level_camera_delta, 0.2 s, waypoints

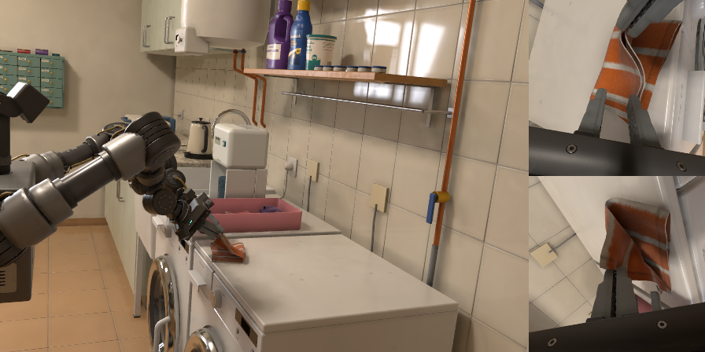R -100 449 1460, 76 49 43, -55 83 2, 2. L -110 474 1543, 73 62 -27, -68 69 -24, 27. Base. Camera 1375, 2 18 98, 100 -8 0

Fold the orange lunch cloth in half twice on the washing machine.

R499501502500501500498 L499500503500500500500 B500500500
